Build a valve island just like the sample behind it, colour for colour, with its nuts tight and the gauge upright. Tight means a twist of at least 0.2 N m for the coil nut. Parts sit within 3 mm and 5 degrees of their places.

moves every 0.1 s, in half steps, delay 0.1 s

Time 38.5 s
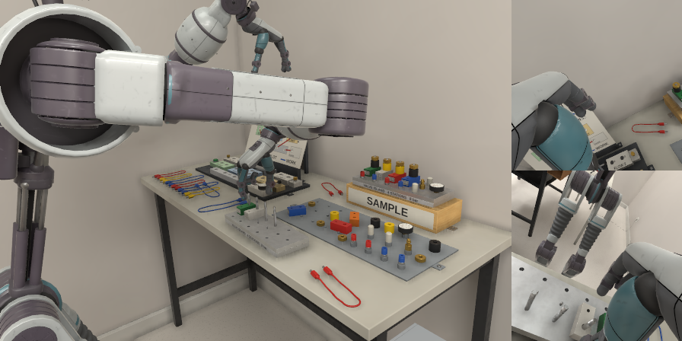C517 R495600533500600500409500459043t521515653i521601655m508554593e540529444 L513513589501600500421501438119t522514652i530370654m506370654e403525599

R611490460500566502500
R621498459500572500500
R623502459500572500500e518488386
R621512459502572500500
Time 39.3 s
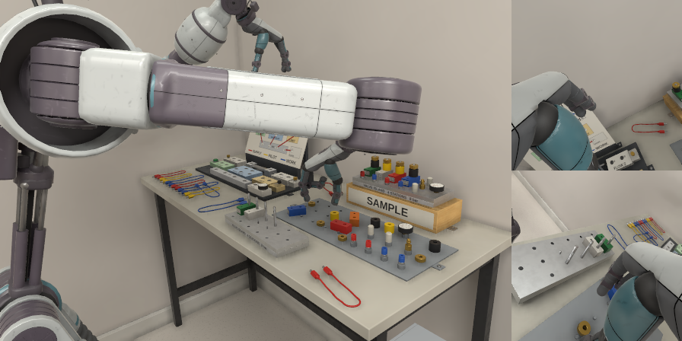C517 R544605516499600499417500555043t521515653i521601655m508554593e547527401 L514513589501600500421501438119t522514652i530370654m506370654e403525599

R561550480502534498500
R531528490502520498500
R512512497
R500504500
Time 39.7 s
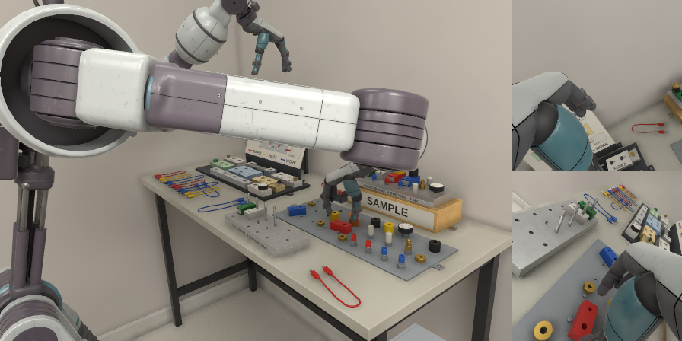C517 R556614513499600500432500573043t521515653i521601655m508554593e546531394 L514513589501600500421501438119t522514652i530370654m506370654e403525599

hold
hold
R500502500
hold
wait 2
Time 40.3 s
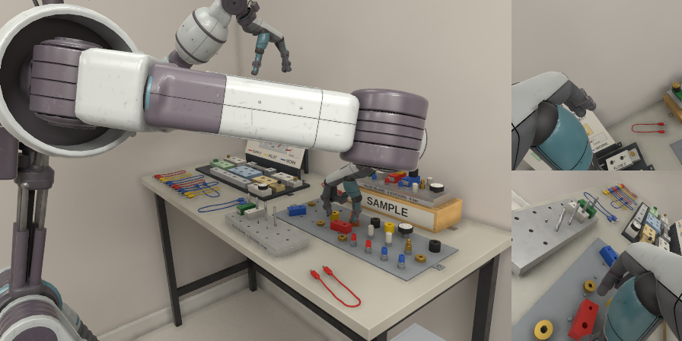C517 R555615513500600500431500573043t521515653i521601655m508554593e546531393 L514513589500600500421501438119t522514652i530370654m506370654e403525599

R500508502
R500516502
R500524500
R500526500
R500524500
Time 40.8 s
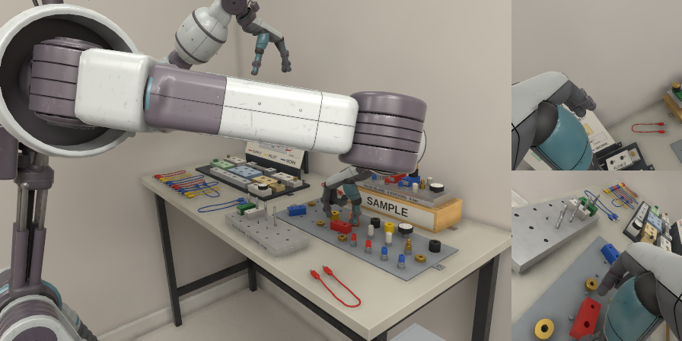C517 R555617513500600500431500573043t521515653i521601655m508554593e546532394 L514513589500600500421501438119t522514652i530370654m506370654e403525599

R502516500
hold
R500502500
hold
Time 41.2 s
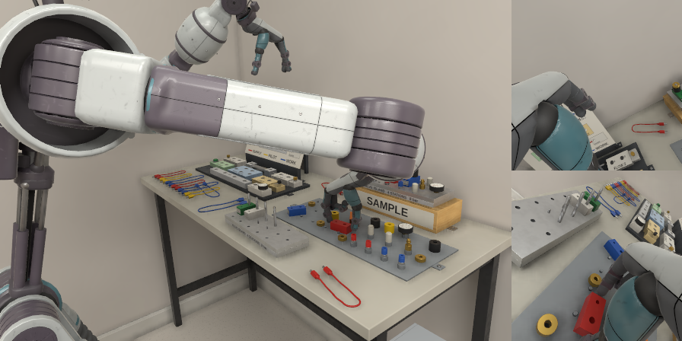C517 R556621513500600500431500573043t521515653i521601655m508554593e546534395 L514513589501600500421501438119t522514652i530370654m506370654e403525599

hold
Rt500504500i500496500
Rt500505500i500495500
Rt500505500i500495500
Rt500504500i500495500
Rt500504500i500495500
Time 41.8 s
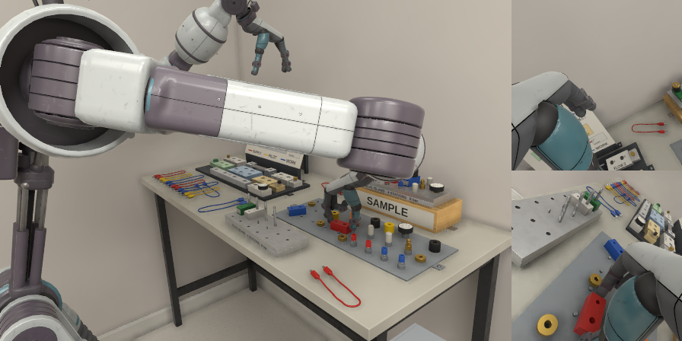C517 R555621513500600500431500573036t521519653i522597655m508554593e546534395 L514513589500600500421501438119t522514652i530370654m506370654e403525599

Rt500502500i500497500
Rt501510499i501490499m500500497
Rt501518497i502482497m500499496
R500492500t502521496i503480496m500500496
R498476500t502522496i503478496m500500496
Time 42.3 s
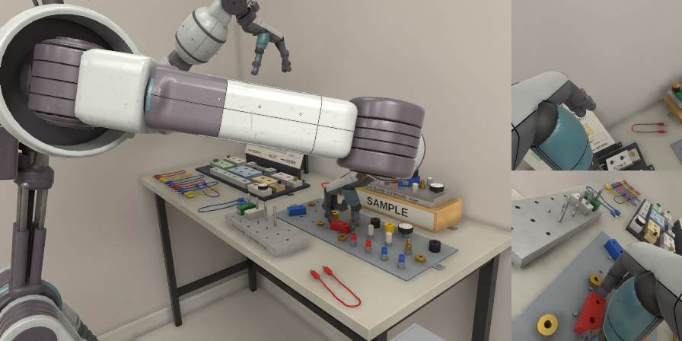C517 R555621513500600500431500573032t521521653i521594654m508554589e546534395 L514513589500600500421501438119t522514652i530370654m506370654e403525599

R488450503500492500500m500500496
R470424506500480500500m500500496
R441410512500462500500m500500496e509460519
R411412518500442500500e509462543
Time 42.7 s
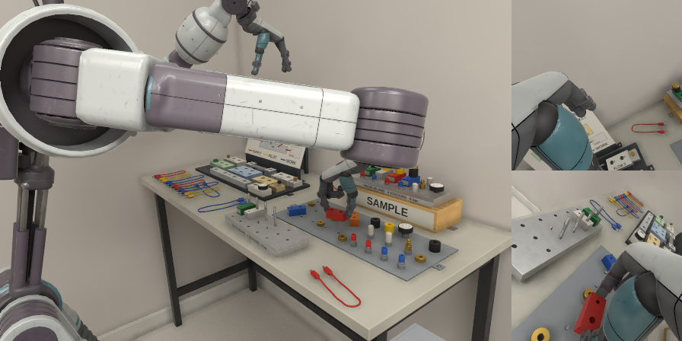C517 R551609514500600500425500566032t522521653i521594654m508554585e547530394 L514513589500600500421501438119t522514652i530370654m506370654e403525599

R387434524498426502500t501522496m500500496e507476570
R378464527498418502500
R374486527496414502500
R373496525496414500500m500502498
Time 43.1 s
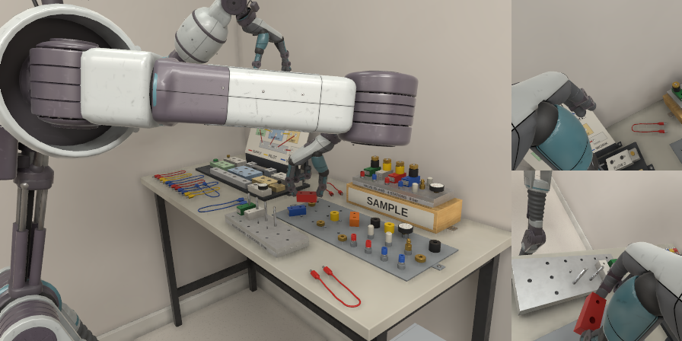C517 R528597518500600501402500518032t521521653i521594654m509554580e548525406 L514513589500600500421500438119t522514652i530370654m506370654e403525599

R375498525498418500500
R383500522498424502500
R407498519498438502500
R437500513498458500500
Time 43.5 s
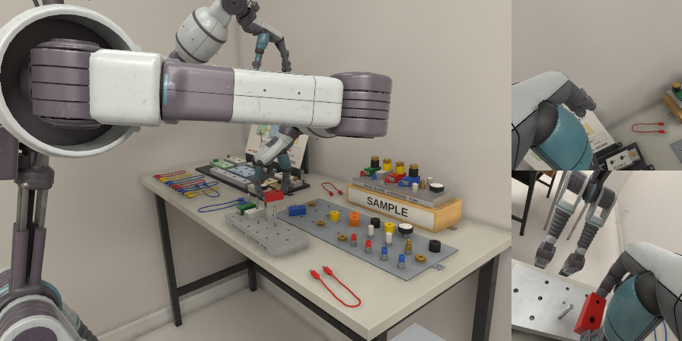C517 R503597522500600501408500461033t521521653i521594654m508556579e545526427 L514513589500600500421501438119t522514652i530370654m506370654e403525599

R464500507498476500500
hold
R498500500
hold
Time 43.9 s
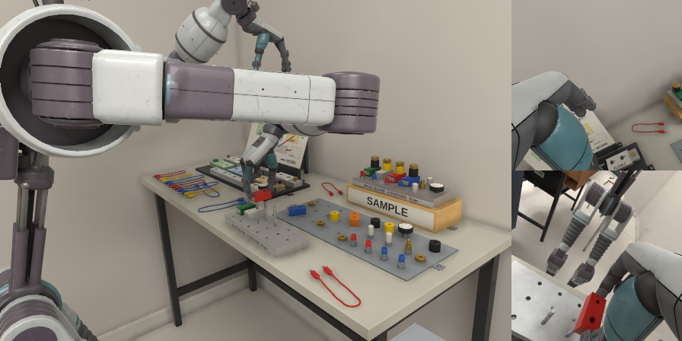C517 R497597524500600500415500448033t521521653i521594654m508556579e543526436 L514513589500600500421501438119t522514652i530370654m506370654e403525599

hold
hold
R502506500
R504510498
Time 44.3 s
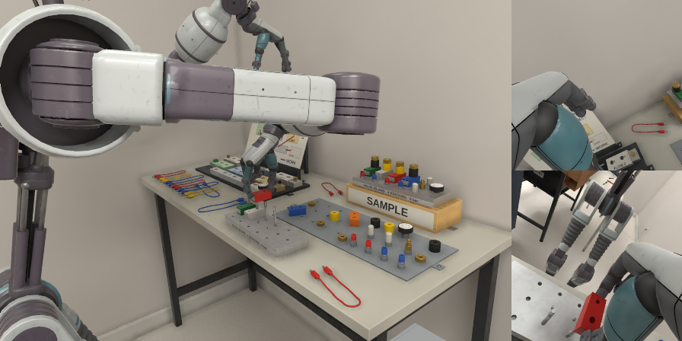C517 R497597524500600500415500448033t521521653i521594654m508556579e543526436 L514513589501600500421501438119t522514652i530370654m506370654e403525599

R504510498
R502506500
R500506500
R498508500
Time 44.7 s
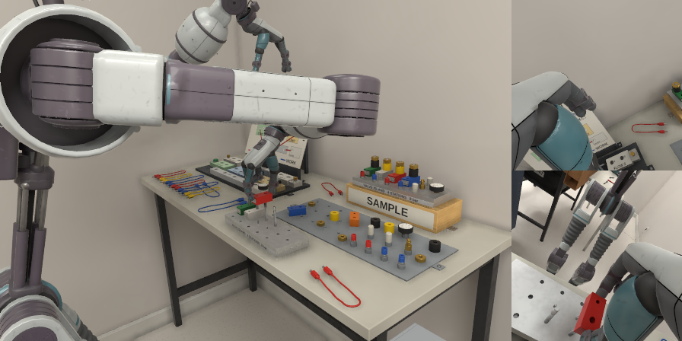C517 R497599523500600500415500448033t521521653i521594654m508556579e543527436 L514513589500600500421501438119t522514652i530370654m506370654e403525599

R498510500
R498510500
R500516500
R500520500
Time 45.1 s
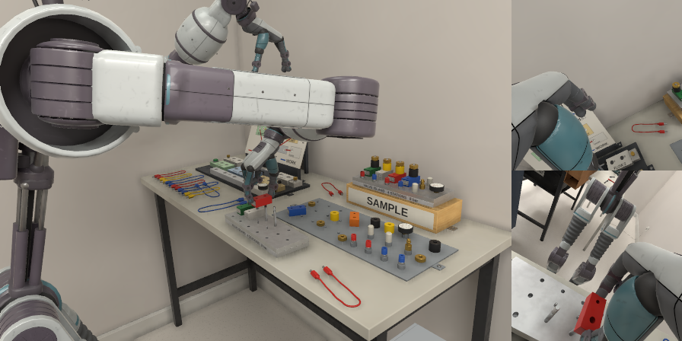C517 R497601524500600500415500448033t521522653i521594655m508556579e543528436 L514513589501600500421501438119t522514652i530370654m506370654e403525599

R500524498e498506502
R500528500e498506502
R500528500
R500530500
